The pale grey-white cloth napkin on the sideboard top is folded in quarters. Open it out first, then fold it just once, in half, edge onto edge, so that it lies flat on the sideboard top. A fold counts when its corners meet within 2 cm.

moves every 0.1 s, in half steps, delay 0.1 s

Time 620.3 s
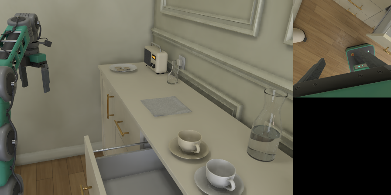C522 R386601511500600500590500457110e395562423

hold
R500496500
R500488500e500488500
R500478500e500474500
R500464500e499462498
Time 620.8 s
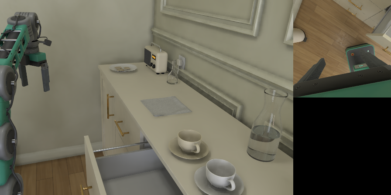C522 R386599511500600500590500457110e395562424

R500456500e500458500
R500446500e500456504
R500446500e500456504
R500452500e501456502
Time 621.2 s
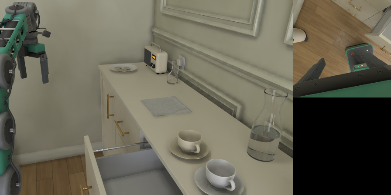C522 R386591511500600500590500457110e395554424

R500456500e500456500
R500456500e500456500
R500454500e500456500
R502454499e500456500
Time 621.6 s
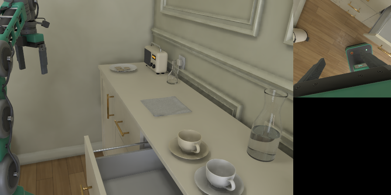C522 R386580511500600500590500457110e395545424

R502458499e499456498
R500458500e500456500
R500456500e500456500
R500456500e500456500
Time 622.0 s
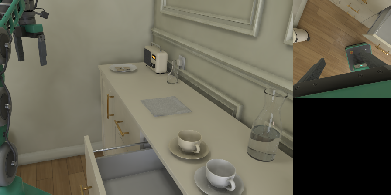C522 R387572511500600500590500457110e395536424

R500456500e500456500
R500456500e500456500
R500458500e500456500
R500458500e500456500
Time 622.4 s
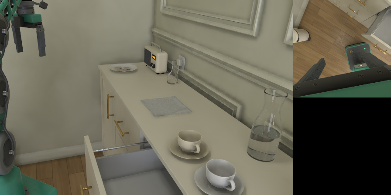C522 R386562511500600500590500457110e395527424

R500458500e499456498
R500464500e500454496
R500476500e500462496
R500488500e500478496
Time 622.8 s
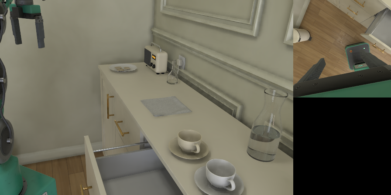C522 R386554511500600500590500457110e395518424

hold
hold
hold
hold
R503500503
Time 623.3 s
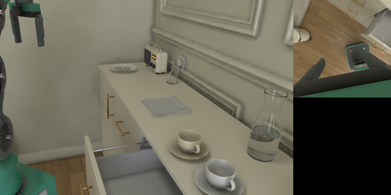C522 R386553511500600500590500457110e395515423

R516510521503502501500
R543528557507506501500
R582552599513510501500
R633576636521514497500
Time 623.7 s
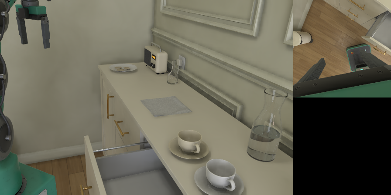C522 R392557519499600503589502455110e396516426

R688600657526518495500e554558587
R742622655529520491500e575576589
R789638634531522486500
R822644593530522480500
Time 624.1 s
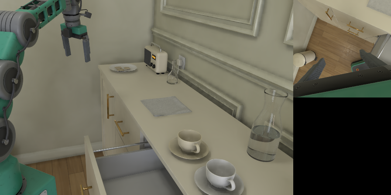C522 R425575545503599517584506446110e406528444

R827642547530522474500
R807632506525522472500
R768614473518520472500
R710590459514516476500
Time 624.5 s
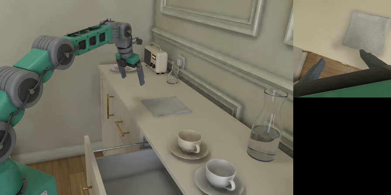C522 R495607555523592532575504434110e429546453

R639560464507512482500
R573528478
R525508493
R504498500503500497500
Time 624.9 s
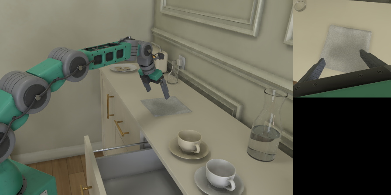C522 R520618549533588534571500429110e439555452

hold
Re496524502
hold
hold
R500516504498514501494
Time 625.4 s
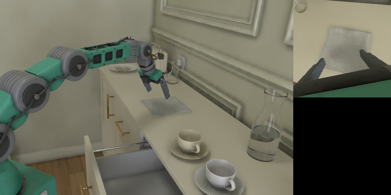C522 R520617549534587535571500430110e439554452

R502534510499526503500
R499554513499532503500
R502558510498532501500
R501558506497522499500
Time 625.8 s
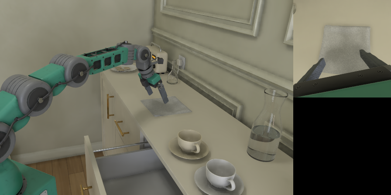C522 R520625550538588528558501418106e439561457

R502552504499510498500
R502536499
R501524497500498500500
R504514481497486503500
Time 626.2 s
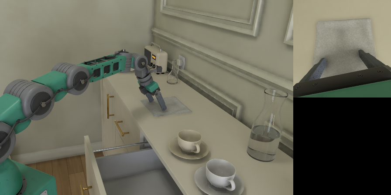C522 R520634551540588524552500415104e438569460

R507510462496472506500
R509510448494464507500
R508510444492462508500
R508510444492462508500
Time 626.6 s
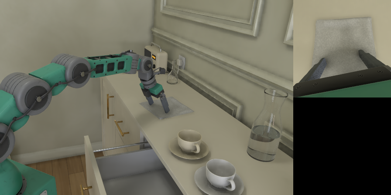C522 R522634544533590529567500426104e441560454

R507510442492462508500
R508510444492462506500
R508510444492460506500
R507510442490460507500
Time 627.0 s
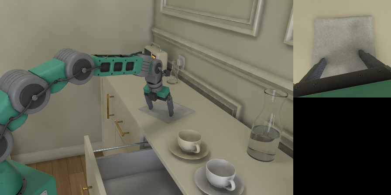C522 R523635533521592533584500446104e445554446

R508510444489462505500
R507510447487462506500
R506510445486462504500
R508510444486462504500
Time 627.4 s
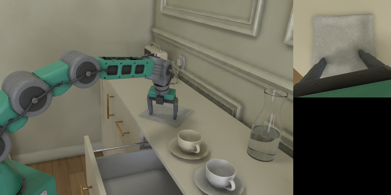C522 R525635523510595531595500469104e451555440

R506510445486462502500
R509512446486462502500
R506512445486462502500
R506512445485464500500
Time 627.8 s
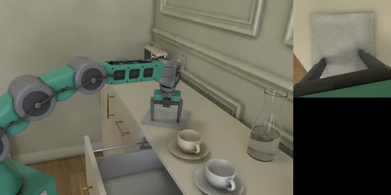C522 R526635512501597524600500495104e456558437

R509510446484464498500
R509510446486462498500
R508510444488462499500
R508510444488462499500
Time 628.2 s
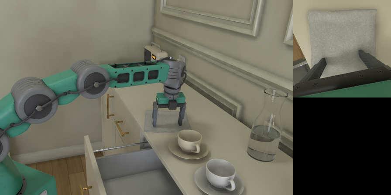C522 R528635501497599515598500520104e459560435

R510510443489462496500
R510510443491462495500
R508510444492464497500
R506510464495476498500
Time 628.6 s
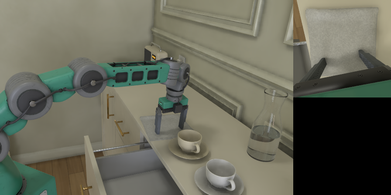C522 R529635490496600508589500545104e458558432

R502510486
hold
hold
R504486498503502497490
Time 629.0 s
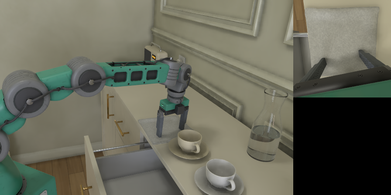C522 R529635487496600506586500551104e457557431

R510464498508508494490
R522458499515516495490
R530472500520526500500
R535488500521530504460
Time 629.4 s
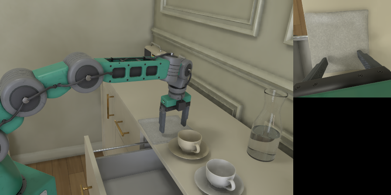C522 R531630487500599512589495546094e456553428

R537490499520530506460
R535490500520530506460
R537498499520532506500
R536498497520532506460
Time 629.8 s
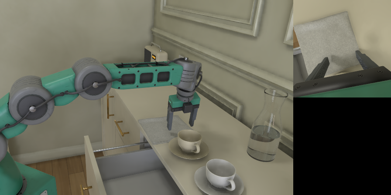C522 R540628487501596527597493522081e462556424

R536498497518532507460
R539502498518532507460
R539504498518532507461
R540506497518532505500
